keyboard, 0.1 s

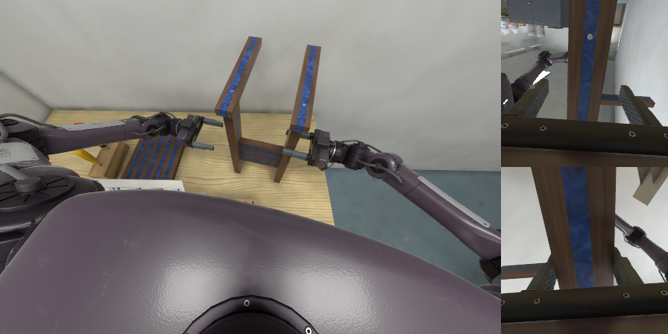R 120 447 301, -97 -1 25, -25 -1 -97, 64. L -127 496 362, 97 -1 -24, 24 0 97, 94. Base. Camera 727, 0 90 43, 100 0 0

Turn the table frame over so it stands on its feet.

R> x10 L> d2
